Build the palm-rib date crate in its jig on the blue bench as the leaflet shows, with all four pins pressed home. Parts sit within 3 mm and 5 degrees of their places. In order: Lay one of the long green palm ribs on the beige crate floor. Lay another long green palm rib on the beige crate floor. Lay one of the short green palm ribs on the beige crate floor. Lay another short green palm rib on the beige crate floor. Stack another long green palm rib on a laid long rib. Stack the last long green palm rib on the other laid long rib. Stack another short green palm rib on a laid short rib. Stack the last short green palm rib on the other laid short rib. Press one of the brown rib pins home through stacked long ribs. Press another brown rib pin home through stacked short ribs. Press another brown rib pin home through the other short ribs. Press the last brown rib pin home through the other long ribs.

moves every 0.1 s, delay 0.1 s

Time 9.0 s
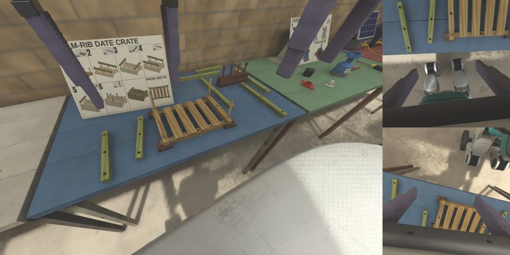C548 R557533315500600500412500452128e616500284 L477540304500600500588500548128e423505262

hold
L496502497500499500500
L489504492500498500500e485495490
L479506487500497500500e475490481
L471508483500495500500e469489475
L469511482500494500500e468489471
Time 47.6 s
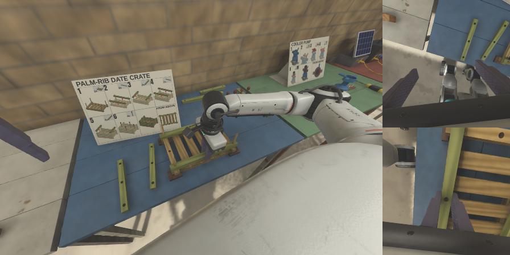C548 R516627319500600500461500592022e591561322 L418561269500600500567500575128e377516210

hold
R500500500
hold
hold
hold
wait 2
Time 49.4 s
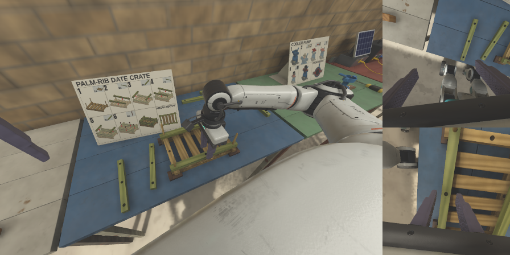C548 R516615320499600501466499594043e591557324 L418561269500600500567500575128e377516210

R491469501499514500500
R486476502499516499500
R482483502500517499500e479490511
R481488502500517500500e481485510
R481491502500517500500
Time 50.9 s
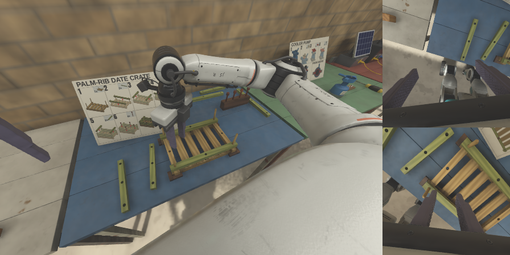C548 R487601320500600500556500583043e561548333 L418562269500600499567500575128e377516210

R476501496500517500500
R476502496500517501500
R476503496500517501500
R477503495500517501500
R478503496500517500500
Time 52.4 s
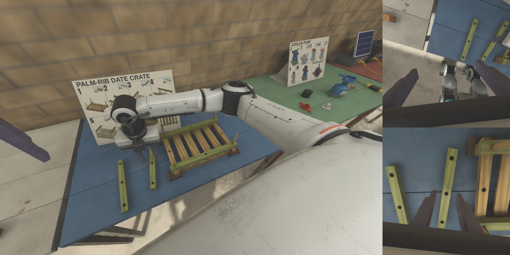C548 R458629315500600500598500522043e533561327 L418562269500600500567500574128e377516210

R500504500
hold
hold
R501503499
R501507499
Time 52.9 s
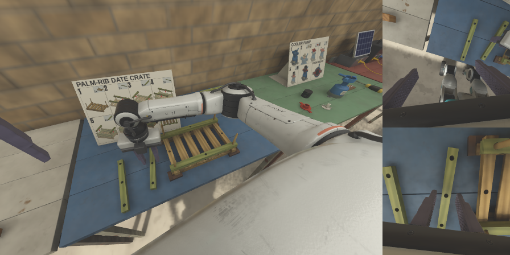C548 R458631315500600500598500522043e533562327 L418562269500600500567500575128e377516210

R501512498
R500514498
R500512498500499500500
R500509499
hold
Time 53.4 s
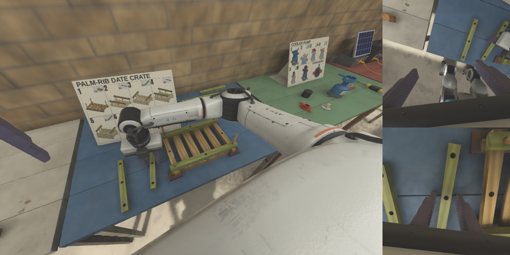C548 R458637314500600500597500523043e533565327 L418562269500600500567500575128e377516210

R500501500
R500500500500500500460
R500500500500500500460
R500500500500500500460
hold
R500500500500500500461
hold
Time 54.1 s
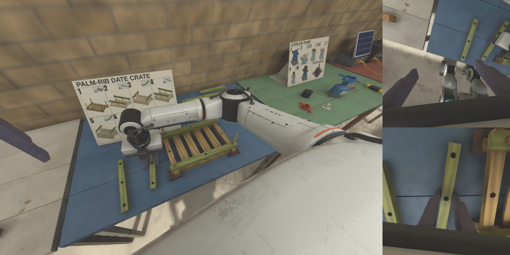C548 R458637314500600500597500523022e533565326 L418562269500600500567500575128e377516210

hold
hold
R500490501
R500480501
R500469500
R500461500
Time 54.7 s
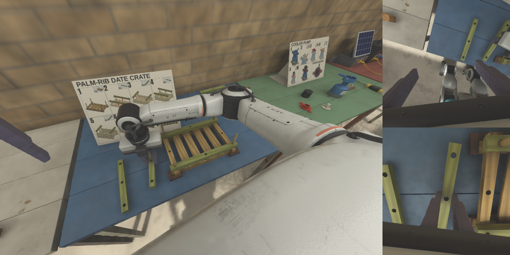C548 R458629314500600500597500523021e533561328 L418562269500600500567500575128e377516210

R499458501
R500459500
R505459502
R511460505
R518465509500499499500
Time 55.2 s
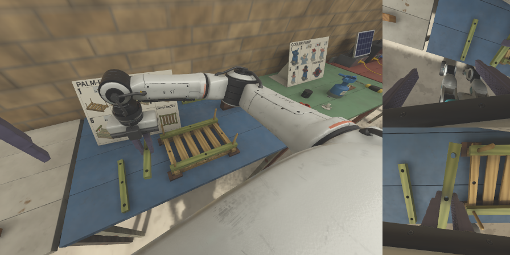C548 R460608316500600500597500523021e533552330 L418562269500600500567500575128e377516210

R524472512500498499500e520479507
R529483515e530479508
R534493517499498500500e537488507
R537498517499497500500
R539498518
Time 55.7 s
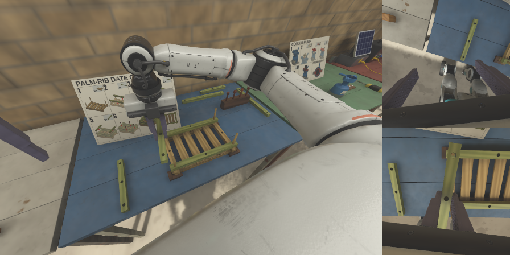C548 R475597323500600500596501526021e547542333 L418561269500600500567500575128e377516210

R539499518500498499500
R538500518500497499500
R538501518500497499500
R538501517500498500500
R538500517500498500500
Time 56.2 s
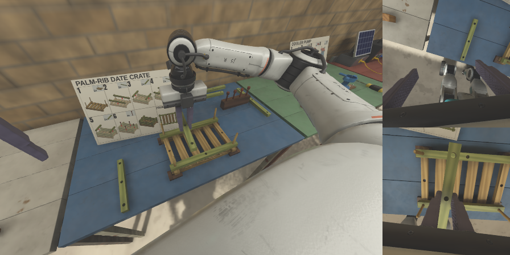C548 R497597333500600500595500531021e569543333 L418561269500600500567500575128e377516210

R539499517500497499500
R539500517
R538501517500498499500
R539501517500498500500
R539501517500498500500
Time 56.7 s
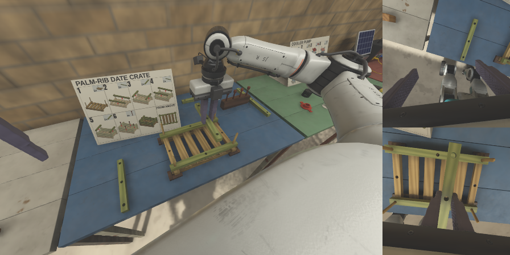C548 R521597343500600500593500536021e593543325 L418561269500600500567500575128e377516210

R538504517500498499500
R536507517
R529507514500499500500e520497486
R520504510
R511502505
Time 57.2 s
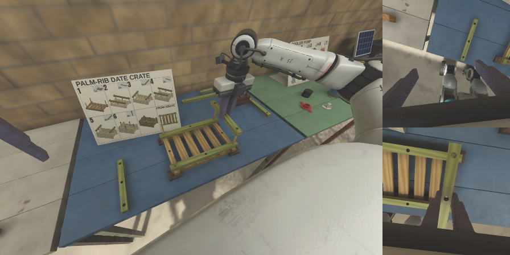C548 R538600351500600499592501538021e604543317 L418561269500600500567500574128e377516210

hold
hold
hold
R500501500
R500502500501499499500
R500504499
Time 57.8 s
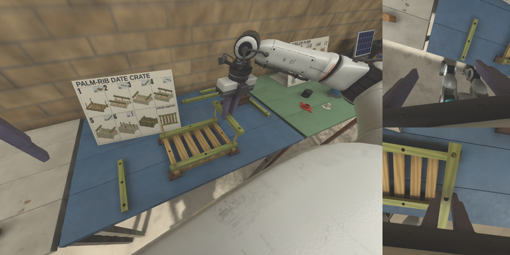C548 R539601352500600500592500538021e605543317 L418561269500600500567500575128e377516210

R500505499
R500505500
R501505500
R501505500
R500505501
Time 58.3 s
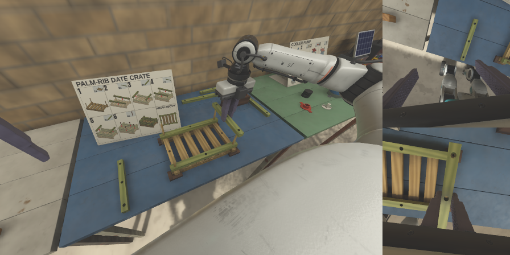C548 R539604351501600500592499539021e605544316 L418561269500600500567500575128e377516210

R500505501
R501506500
R501506500
R500505500
R500505500
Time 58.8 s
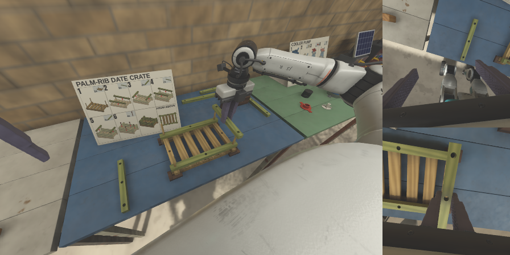C548 R539606352501600500592499539021e605545316 L418561269500600500567500574128e377516210

R500506500
R500506500
R500505500
R500505500
R500506500
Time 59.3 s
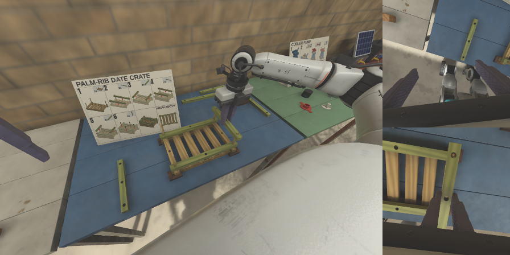C548 R539610352501600500592499539021e605546316 L418561269500600500567500575128e377516210

R500506500
R500505500
R500505500
R500505500
R500505500
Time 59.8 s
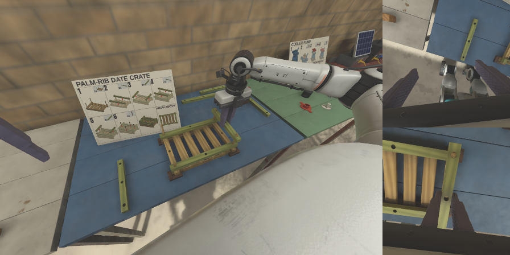C548 R539613352501600500592499539021e605546316 L418561269500600500567500575128e377516210

R500505500
R500505500
R500506500
R500506500
R500505500
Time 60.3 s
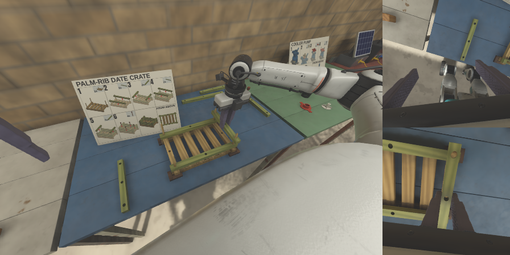C548 R539616352501600500592499539021e605547316 L418561269500600500567500575128e377516210

R500505500
R500506500
R500506500
R499505500
R499505500
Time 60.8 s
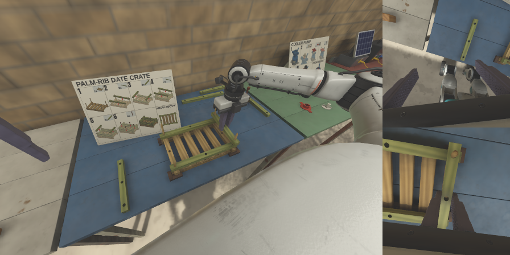C548 R539619352501600500592499539021e605548316 L418561269500600500567500575128e377516210

R500505500
R500505500
R500505500
hold
R500501500
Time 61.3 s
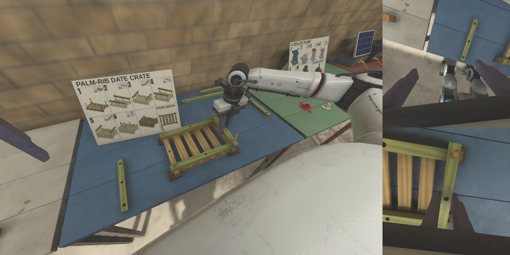C548 R539622352501600500592499539021e605549316 L418561269500600500567500575128e377516210

hold
hold
R500501500500500500521
hold
hold
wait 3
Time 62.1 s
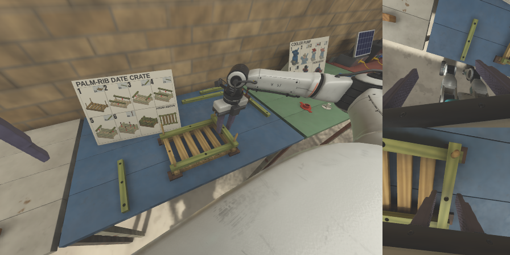C548 R539622352501600500592499539042e605549316 L418561269500600500567500575128e377516210

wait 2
R500495500 L504506506500503500460
R500490499500500501500 L508513513500506500460
R500484500 L512522520500509500460
R500480501499501500500 L514529524500511500500
R500479501 L514533524500512500460
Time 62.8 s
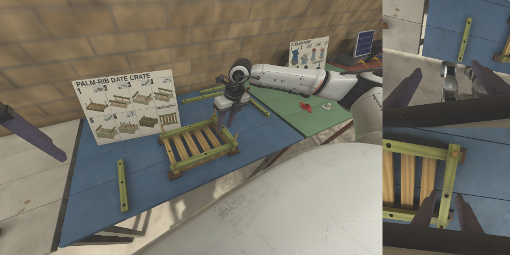C548 R539617352500600500592500539042e605548316 L422569276500600499574501567100e378517216

R499479500 L514534522501511500460
R500478500 L514535521501510500460e505511522
R501478501 L514536520501510500500e506510521
R504480502 L512537519501509500500
R508481503500500500500 L509537516501507499500
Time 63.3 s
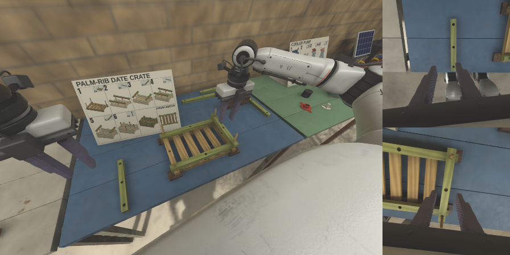C548 R539604352500600500592500538042e605545316 L430590289500600499587501549042e382525232

R511482506 L508539513501506499500
R513484507 L508541512501505500500
R515487507 L505542509500504500500
R516488508 L502541505
R516489509 L501542501501501500500
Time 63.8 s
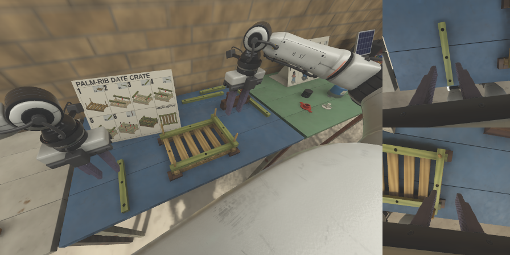C548 R547595356500600500592500538042e608542314 L433613294500600498591500541042e384537239

R516490509 L500541500e500517502
R514492508 L500533499
R510494507 L500522499
R505497504 L500512500
hold
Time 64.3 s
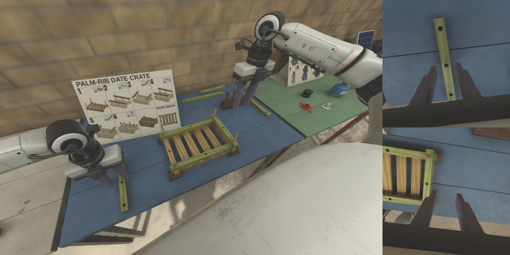C548 R553591360500600500592500538042e609542313 L433629294500600499591500541042e384544240

hold
hold
L500503500
L500508501
L500513501
L500516501
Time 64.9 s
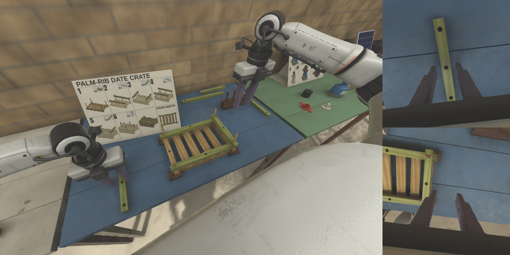C548 R553591360500600500592500538042e609542313 L433632294500600499591500541042e385545241

L500514500
L500511499
hold
hold
L500500500
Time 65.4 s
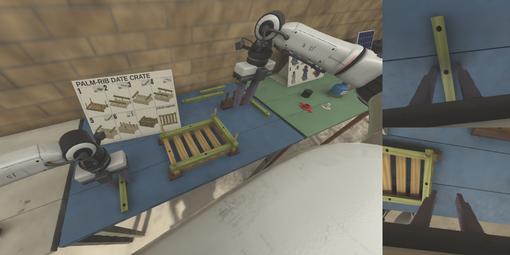C548 R553591360500600500592500538042e609542313 L433637294500600500591500541042e385548241

L500500500500499500460
L500500500500499500460
L500500500500500500460
hold
L500500500500500500475
hold
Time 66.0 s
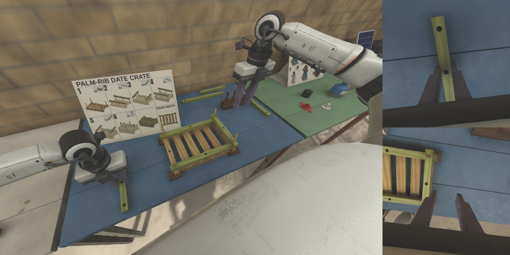C548 R553591360500600500592500538042e609542313 L433637294500600500591500542021e385548241

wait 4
L499491500
L499480500
L500468500500501501500
L503460501
L509458507
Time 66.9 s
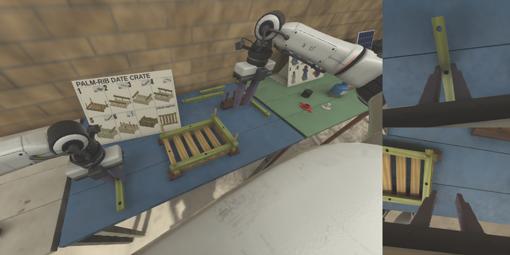C548 R553591360500600500592500538042e609542313 L433626294499600500591500541021e384544240

L515460511
L520463513499501500500e513480517
L523466515e516480519
L527470518
L530476520500501500500
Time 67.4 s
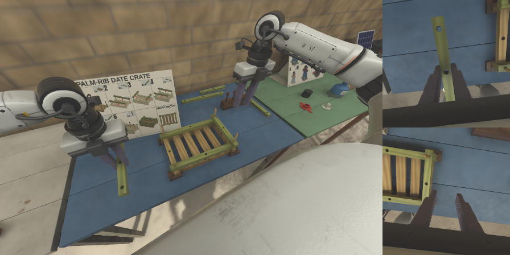C548 R553591360500600500592500538042e609542313 L445604302499600499592501540021e392532250

L533483523
L535489526
L535494529501501500500
L534497530
L535502528501501499500
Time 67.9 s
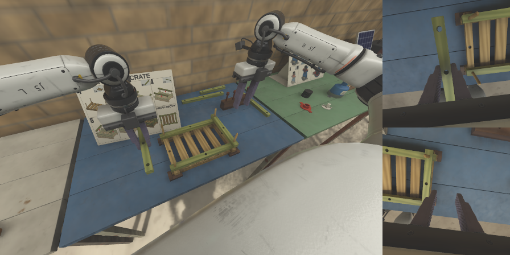C548 R553591360500600500592500538042e609542313 L464598317499600498592501538021e411530265

L535505525
L529507519
L521507513
L510505507
hold
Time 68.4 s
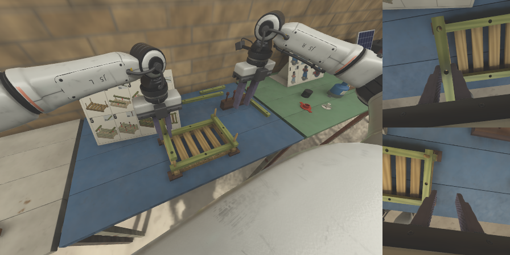C548 R553592360500600500592500538042e609542313 L477601326500600499593501538021e426532272

L499500500
hold
hold
L499501500
L498504499
L498506499
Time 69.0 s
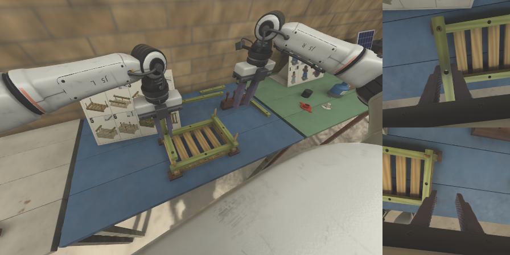C548 R553591360500600500592500538042e609542313 L477602325500600499593500538021e425533272

L499506500
L501505500
L501505499
L500506500
L500506500
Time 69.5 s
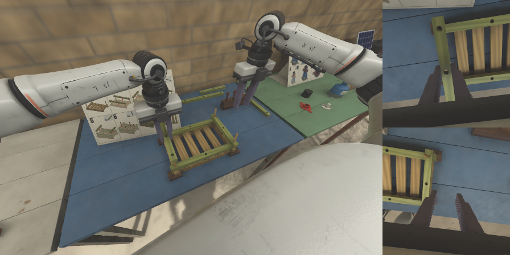C548 R553591360500600500592500538042e609542313 L477605326500600500592500538021e425534272

L501506499500500500500
L500506500
L500505500
L500505500
L500506500
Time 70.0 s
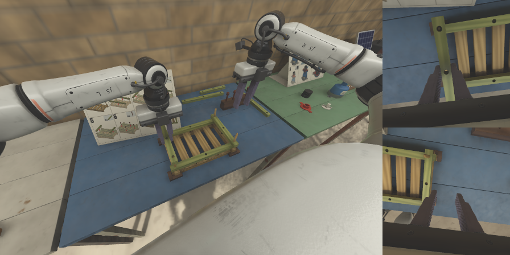C548 R553591360500600500592500538042e609542313 L477608325500600499592500538021e425536272

L500506500
L500505500
L500505499
L499505499
L499505499
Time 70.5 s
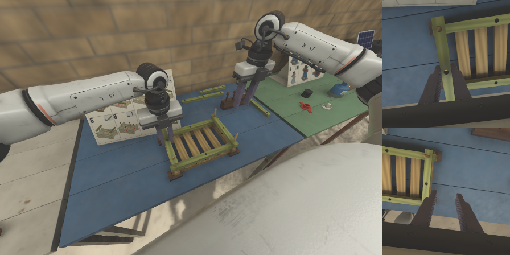C548 R553592360500600500592500538042e609542313 L477611325500600500592500538021e425537272

L499506500
L499506500
L499506500
L499506500
L499506500
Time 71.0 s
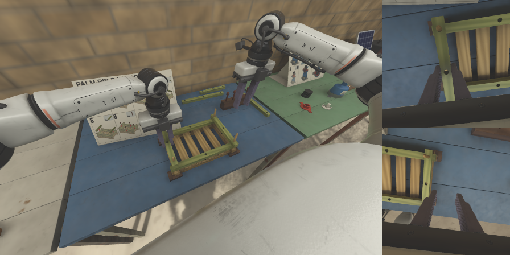C548 R553591360500600500592500538042e609542313 L477615325500600499592500539021e425539272

L500505500
L500505501
L500506501
L500506500
L500505499
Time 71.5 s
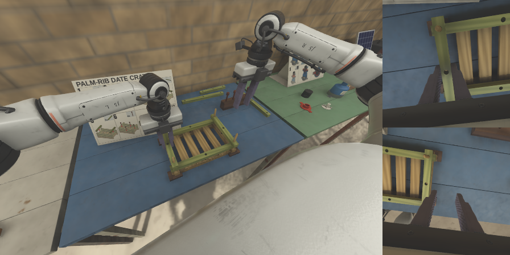C548 R553591360500600500592500538042e609542313 L476618325500600499592500538021e425540272

L499505499
L499506500
L499506500
L500506500
L500505500
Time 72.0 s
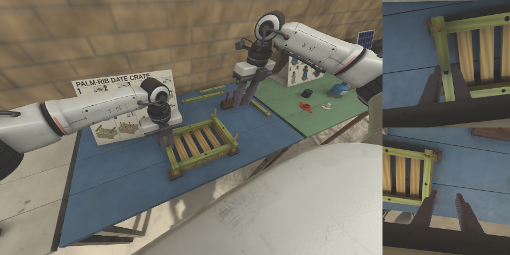C548 R553591360500600500592500538042e609542313 L476621325500600499592500538021e425542272

L500505500
hold
hold
L500501500500500500521
hold
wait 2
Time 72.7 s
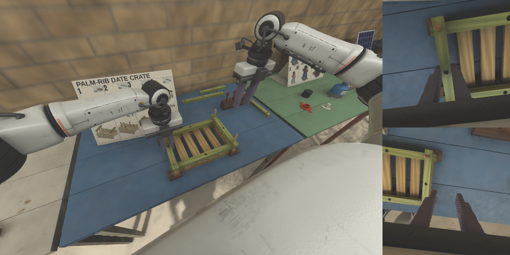C548 R553591360500600500592500538042e609542313 L476622325500600499592500538023e425543272

hold
hold
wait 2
L500491501
L500480501
L499468501
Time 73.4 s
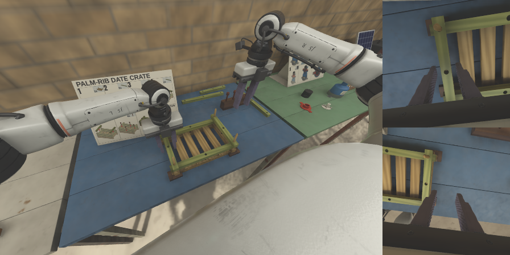C548 R553591360500600500592500538042e609542313 L477620325500600499592500538042e425541272

L498460500
L497458495
L494462489500498500500
L487468481500496500500e479478488
L480474474499494500500
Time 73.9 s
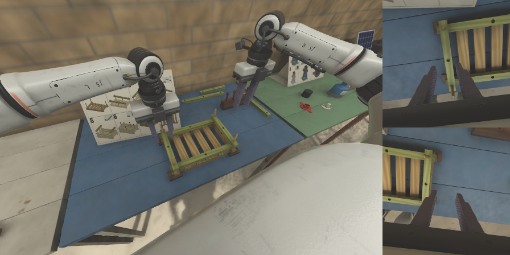C548 R553592360500600500592500538042e609542313 L474599322500600500592500540042e419529269

L476480470499493500500
L475485468499494500500
L474487467499494500500
L474488467499493500500
L475489467499493500500
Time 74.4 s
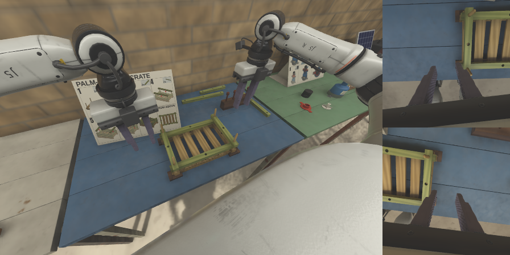C548 R553591360500600500592500538042e609542313 L461589305500600501586500551042e401523256

L476490466499494500500
L475491465499494500500
L474491465499494500500e475495467
L474492466499494500500e477495465
L475494466499494500500
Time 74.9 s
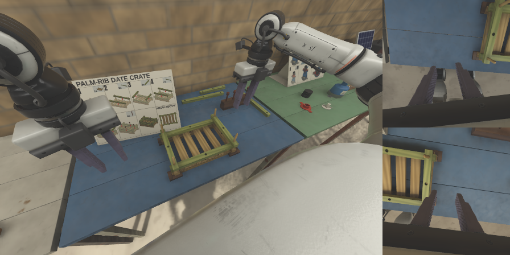C548 R553591360500600500592500538042e609542313 L447583287500600501579499561042e386521238

L474496465499494500500
L474498466499495500500
L479499472499496500500
L486500480499497500500
L493500490
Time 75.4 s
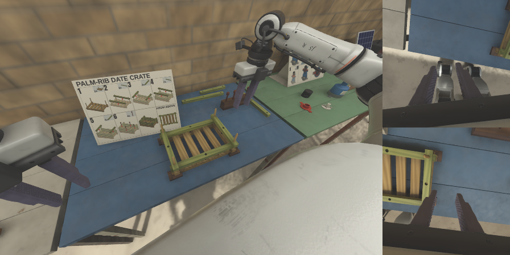C548 R553591360500600500592500538042e610542313 L435581271501600501574499568042e378523221

L497500497
hold
hold
hold
B500500497
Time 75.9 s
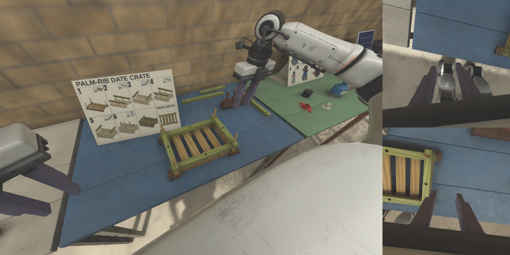C548 R553591360500600500592500538042e609542313 L433581268501600500573500568042e377523218

B500500491
B500500483
L501500500 B500500477
R501500500 B500500471
B500500464
